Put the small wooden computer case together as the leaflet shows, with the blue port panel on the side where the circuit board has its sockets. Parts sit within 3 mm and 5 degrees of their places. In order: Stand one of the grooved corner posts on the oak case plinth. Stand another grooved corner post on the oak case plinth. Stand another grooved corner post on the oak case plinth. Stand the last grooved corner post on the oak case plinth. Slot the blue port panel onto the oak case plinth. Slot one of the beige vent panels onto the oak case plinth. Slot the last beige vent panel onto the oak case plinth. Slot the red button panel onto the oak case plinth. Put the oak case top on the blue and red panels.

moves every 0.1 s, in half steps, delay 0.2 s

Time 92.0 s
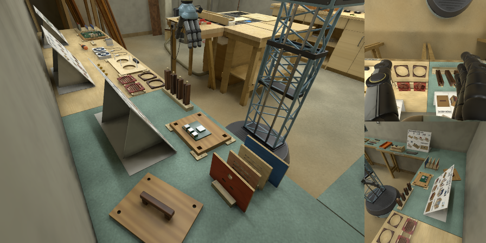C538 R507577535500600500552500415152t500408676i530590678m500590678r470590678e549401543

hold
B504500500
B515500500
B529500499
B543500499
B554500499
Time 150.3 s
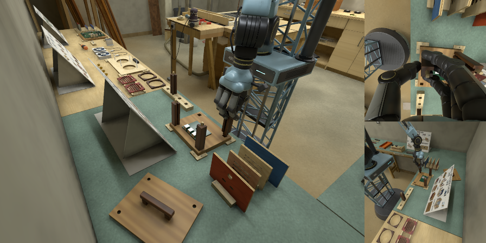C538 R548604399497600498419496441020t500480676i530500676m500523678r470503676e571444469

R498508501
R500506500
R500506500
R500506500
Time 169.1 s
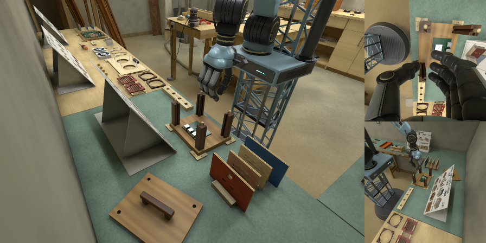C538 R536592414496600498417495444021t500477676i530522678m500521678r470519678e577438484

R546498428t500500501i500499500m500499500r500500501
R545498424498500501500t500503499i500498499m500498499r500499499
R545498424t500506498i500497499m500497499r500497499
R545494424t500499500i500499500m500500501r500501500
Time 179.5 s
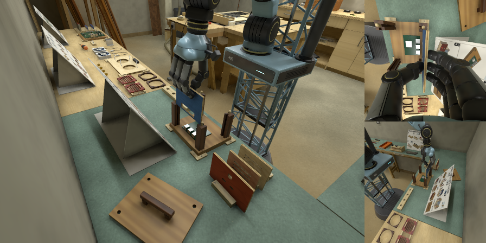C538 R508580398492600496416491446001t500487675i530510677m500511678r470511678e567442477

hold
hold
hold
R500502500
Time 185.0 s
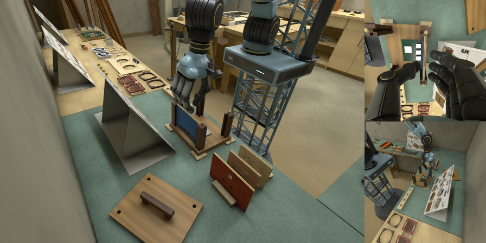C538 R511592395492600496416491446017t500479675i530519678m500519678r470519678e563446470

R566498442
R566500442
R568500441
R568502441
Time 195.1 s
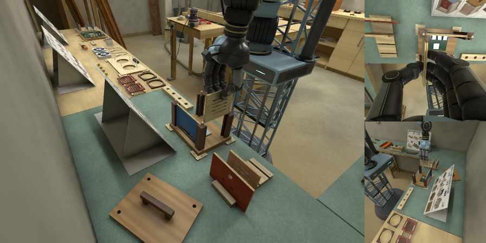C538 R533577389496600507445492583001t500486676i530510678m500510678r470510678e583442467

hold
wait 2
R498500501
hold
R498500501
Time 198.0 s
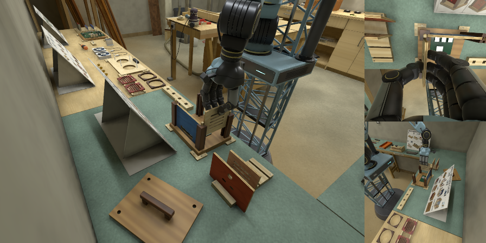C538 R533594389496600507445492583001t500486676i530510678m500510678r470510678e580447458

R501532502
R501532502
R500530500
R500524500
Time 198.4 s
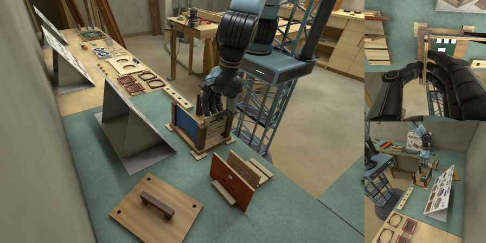C538 R533600389496600507445492583001t500486676i530510678m500510678r470510678e579449454

R498518501
R498510501
R498506501
R500504500
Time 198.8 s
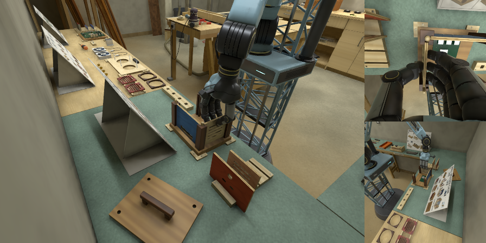C538 R533606389496600507445492583001t500486676i530510678m500510678r470510678e578451451

R500504500
hold
hold
Rt500508497i500496499m500496499r500496499
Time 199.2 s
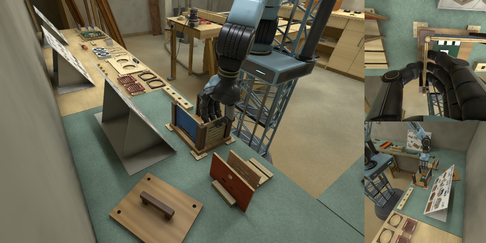C538 R533607389496600506445492583000t500486676i530510678m500510678r470510678e577452450

Rt500500501i500499500m500499500r500499500
Rt500499500i500501500m500501500r500501500
hold
Rt500500499i500501499m500501499r500501499
Rt500499500i500501500m500501500r500501500
Rt500495500i500506500m500506500r500506500
Rt500494499i500507500m500507500r500507500
Rm500505500r500505500
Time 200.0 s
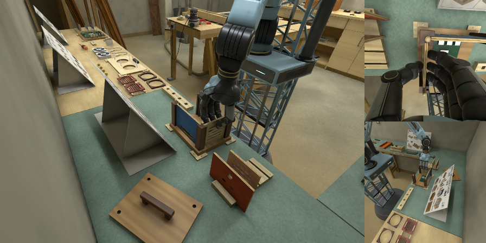C538 R533607389496600507445492583005t500484676i530512678m500512678r470512678e577452450

Rt500499500i500502500
hold
hold
hold
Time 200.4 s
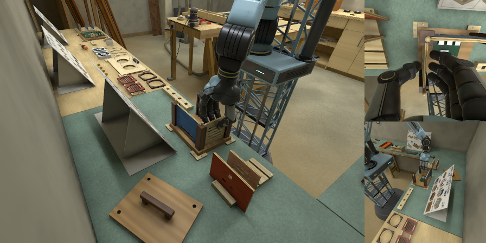C538 R533607389496600507445492583016t500479676i530518678m500518678r470518678e577452450

hold
R498498501
R498496501
R500492500
R500484500
R498472501
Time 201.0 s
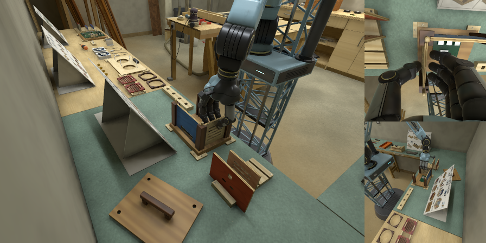C538 R533607389496600507445492583015t500479676i530518678m500518678r470518678e577452450

R497460503
R498454501
R500456500
R500462500
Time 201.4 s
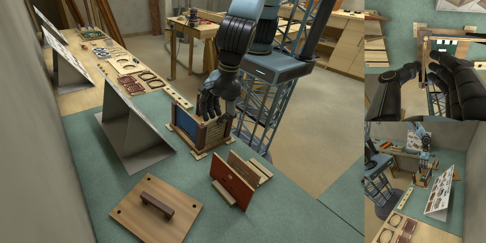C538 R533602389496600506445492583015t500479676i530518678m500518678r470518678e578450454

R501470502
R500480500
hold
hold
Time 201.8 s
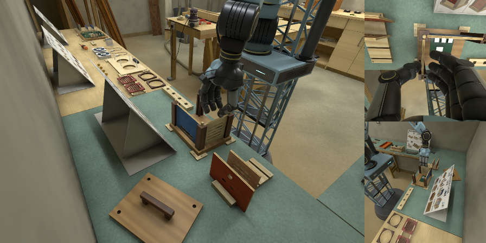C538 R533594389496600506445492583015t500479676i530518678m500518678r470518678e580447459

hold
R505500490502494499500
R509498479500486500500
R512500468500476500500
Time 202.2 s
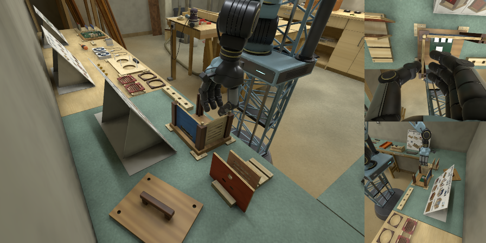C538 R533593389496600506445492583015t500479676i530518678m500518678r470518678e580447459

R514500464500470500500
R513500463500466500500
R511498461499466498500
R512498465499466498500
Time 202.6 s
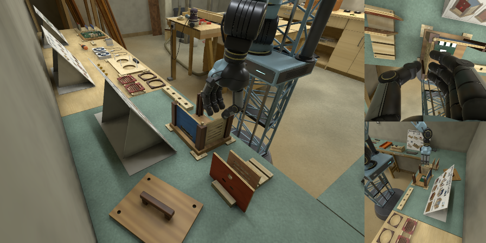C538 R535593384495600506433492574015t500479676i530518678m500518678r470518678e580448456

R511498470500464500500
R509498471498464501500
R509498471498464501500
R510498472500464500500
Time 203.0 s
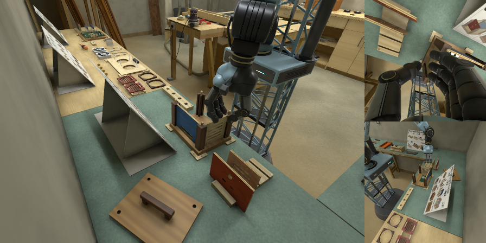C538 R537592376494600505417492555015t500479676i530518678m500518678r470518678e579449454

R510500472500464500500
R510500472499464498500
R509500474499464498500
R508498472500464500500
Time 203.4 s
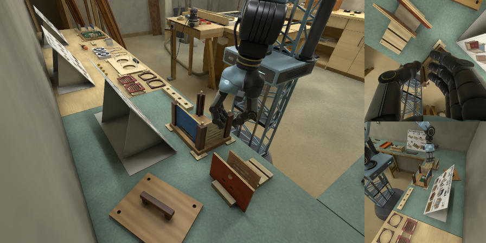C538 R539592370493600503406492532015t500479676i530518678m500518678r470518678e578451452

R508498472498466501500
R510498472498466501500e485506495
R510500472500464500500
R509500471500464500500
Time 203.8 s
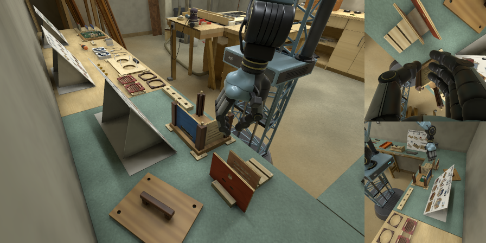C538 R541592364492600501401492507015t500479676i530518678m500518678r470518678e576452451

R511502470500464500500
R511498470499464498500
R509498468499464498500
R511502467500466500500
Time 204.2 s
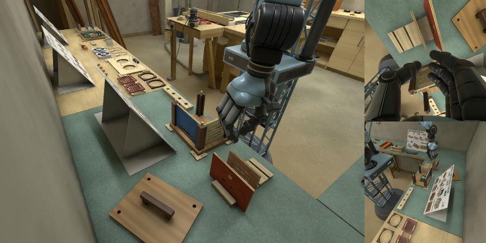C538 R544592358492600499402492481015t500479676i530518678m500518678r470518678e573454449

R513502463500466500500
R516506457500466500500
R515512453497470500500
R514536464497482500500
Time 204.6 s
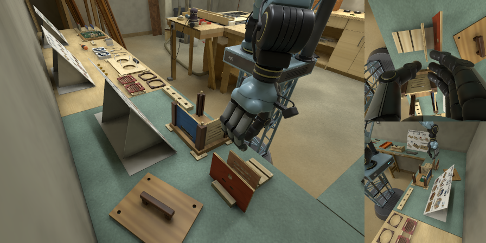C538 R546592351493600497410492457015t500479676i530518678m500518678r470518678e570456446

R507554481
R502560496500500500500
R500550500
R501538502
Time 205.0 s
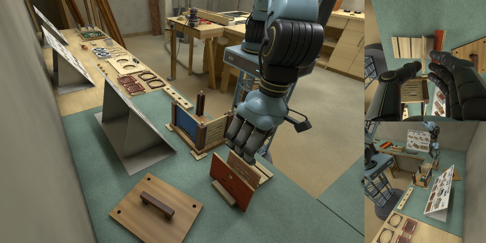C538 R548599344493600496417492445015t500479676i530518678m500518678r470518678e568462439

R501530502
R500524500
R500520500
R500512500
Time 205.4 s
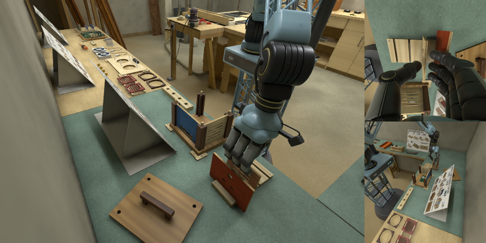C538 R548607344493600496417492445015t500479676i530518678m500518678r470518678e567465435

R498508501
hold
hold
hold
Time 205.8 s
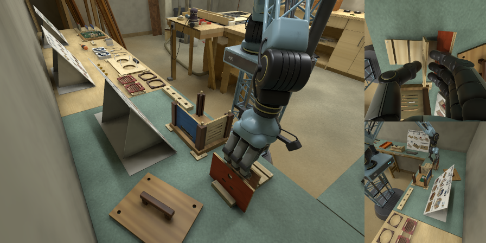C538 R548610344493600496417492445015t500479676i530518678m500518678r470518678e567466434

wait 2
Rt500504500i500496500m500496500r500497500
Rt500506500i500495500m500495500r500495500
Ri500494500m500495500
Rt500506500i500494500m500495500r500495500
Rt500506500i500494500m500495500r500495500
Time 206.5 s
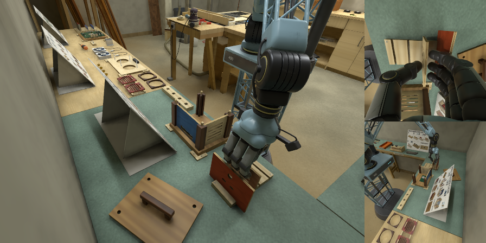C538 R548611344493600496417492445010t500482676i530515678m500515678r470516678e567467434

Rt500501500i500499500m500494500r500495500
R500500500t500504498i500497499m500498499r500499499
Rt500510495i500495497m500496497r500497498
Rt500516492i500492496m500494496r500494497
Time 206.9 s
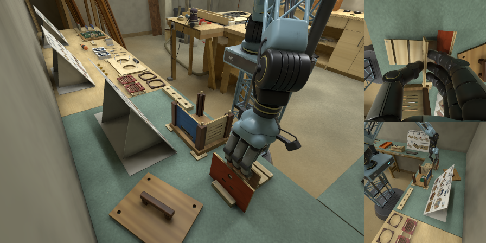C538 R548610344493600496417492445003t500485677i530511679m500511679r470511679e567466434

Rt500517492i500492496m500492496r500493497
Rt500516493m500492497
Rt500515493i500492497
Rr500493497
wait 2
R500496500
R500492500
R500486500
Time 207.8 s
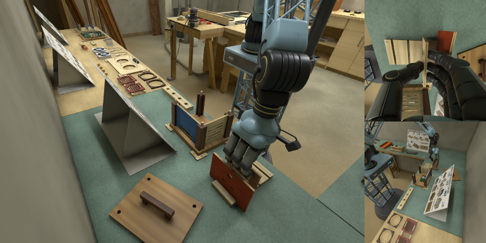C538 R548611344493600496417492445001t500487676i530510678m500511678r470511678e567467434

R500482500
R501476502
R501470502
R500462500
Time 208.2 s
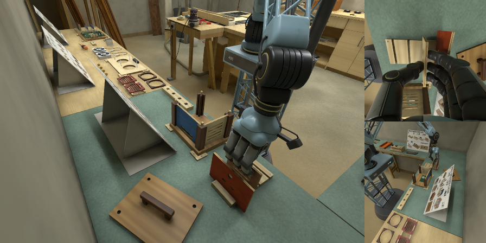C538 R548608344493600496417492445001t500487676i530510678m500511678r470511678e567466435

R500456500
R500440500
R501422502
R500408503
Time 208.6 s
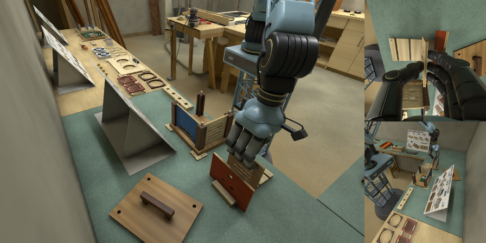C538 R548601344493600495417492445001t500487676i530510678m500511678r470511678e568463438

R498406501
R495406507502502499500
R492412518502508499500
R480432541500520500500
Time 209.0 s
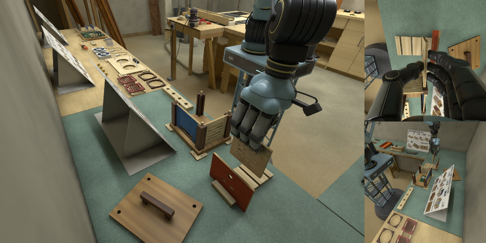C538 R548584344493600495417491445001t500487676i530510678m500511678r470511678e571456446

R472460562501530502500
R468484570502534499500
R468494567502536499500
R469498562500536500500
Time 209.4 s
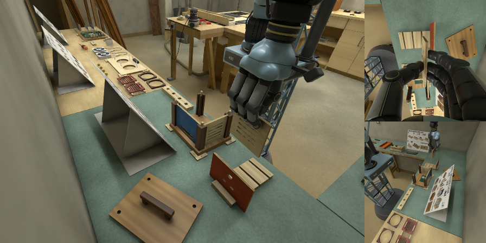C538 R545570351492600496411491456001t500487676i530510678m500511678r470511678e574450455

R470500557501536502500
R473500555503536500500
R474498552502536499500
R474498552500536500500
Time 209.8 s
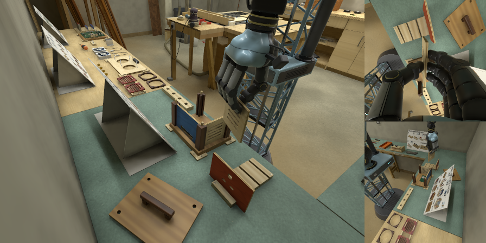C538 R539569364492600498402492480001t500487676i530510678m500511678r470511678e576445463

R475498551500536500500
R475498548501536502500
R475496548501536502500
R475498548500534500500
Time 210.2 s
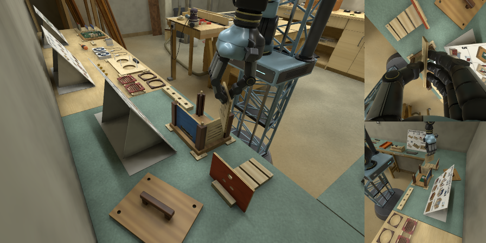C538 R533569375492600500400492506001t500487676i530510678m500511678r470511678e578443468

R477498549500534500500
R475500548502536499500
R475498548502536499500
R475498551501536502500
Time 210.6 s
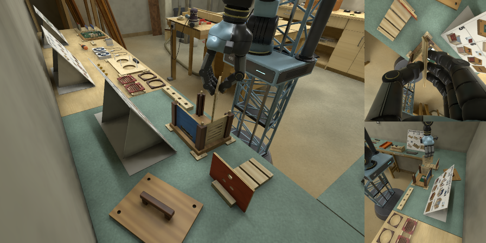C538 R528569385492600502405492531001t500487676i530510678m500511678r470511678e579441473

R475498554501536502500
R473498555500536500500
R470500557500536500500
R469500562500536500500
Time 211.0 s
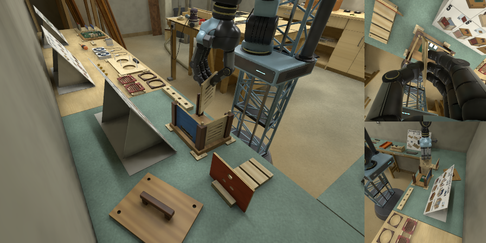C538 R523568395493600504416492554001t500487676i530510678m500511678r470511678e580439477

R471502565503534500500
R468500570503534500500
R466500577500532500500
R466506574500522500500
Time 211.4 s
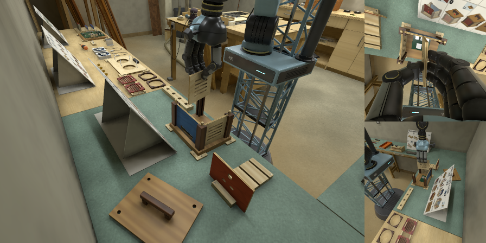C538 R517569408494600506433492574001t500487676i530510678m500511678r470511678e581438482

R472516562500510500500
R482526537
R492530515
R498520501501500502500
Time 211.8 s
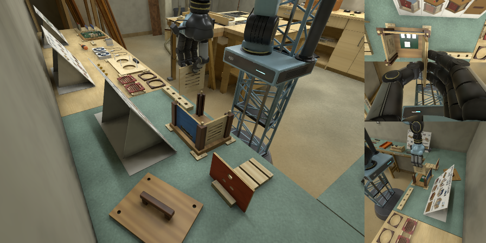C538 R511570422496600506446492584001t500487676i530510678m500511678r470511678e581437487

hold
hold
hold
R498504501
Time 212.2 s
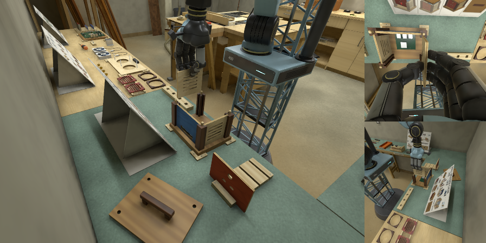C538 R510574424495600507446492584001t500487676i530510678m500511678r470511678e579437486

R498506501
R498510504501502502500
R498512501
R500514500
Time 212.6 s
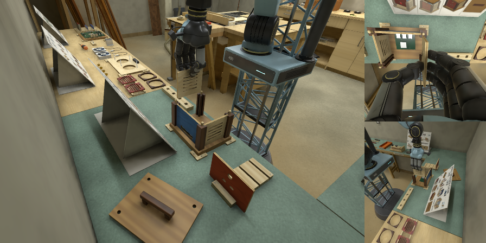C538 R510575424495600507446492584001t500487676i530510678m500511678r470511678e579437485

R500512500
R500510503
R500506503
hold
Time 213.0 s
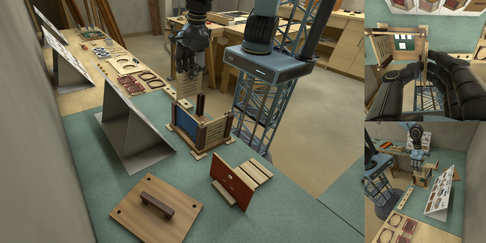C538 R509578425495600508447491584001t500487676i530510678m500511678r470511678e578438484

R500500500
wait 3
R499500498500498500500
R499502498
R500504500
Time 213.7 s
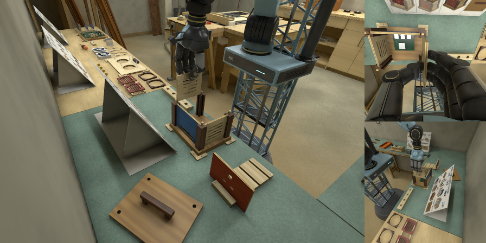C538 R509579425495600507447491584001t500487676i530510678m500511678r470511678e578438484

R503504500
R503504500
R502504499
R500506500
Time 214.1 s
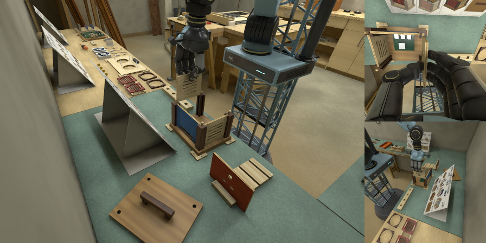C538 R509579425495600507446491584001t500487676i530510678m500511678r470511678e578438483

hold
hold
hold
R500504500
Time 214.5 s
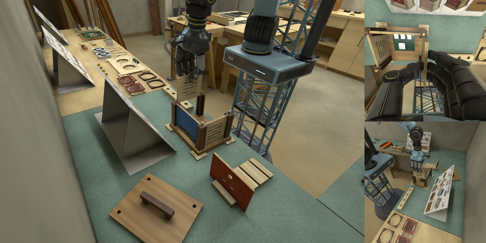C538 R510580424495600508446491584001t500487676i530510678m500511678r470511678e577438483

R500508500
R500512500
R500514500
R500520500
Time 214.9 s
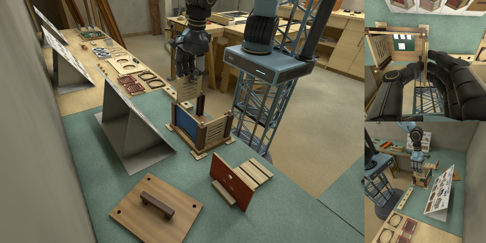C538 R510581424495600508446491584001t500487676i530510678m500511678r470511678e577439482

R500524500
R500528500
R497528500
R498530501
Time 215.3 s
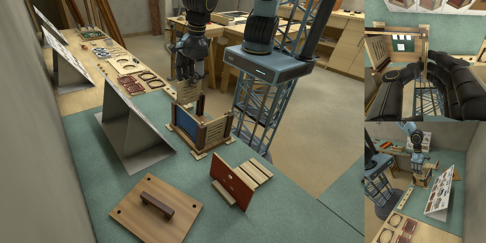C538 R510586424495600508446491584001t500487676i530510678m500511678r470511678e576439480

R500530500
R502530499
R502530499
R500532500
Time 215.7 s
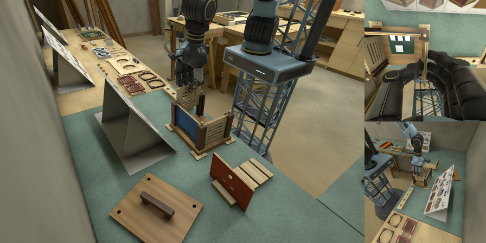C538 R509592424495600508446491584001t500487676i530511678m500511678r470511678e573441476

R501530502
R501528502
R500528503
R498528501
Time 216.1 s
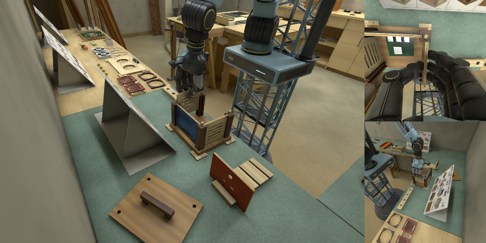C538 R510598424495600508446491584001t500487676i530511678m500511678r470511678e570443472

R500528500
R502524499
R502518499
R500512500
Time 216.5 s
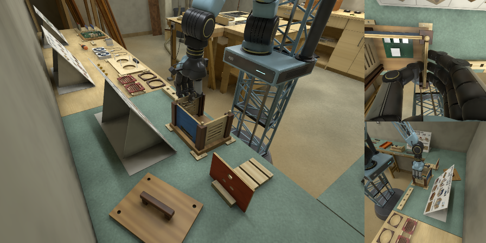C538 R510604424495600508446491584001t500487676i530511678m500511678r470511678e568445469

R500508500
R500506500
R498504501
hold
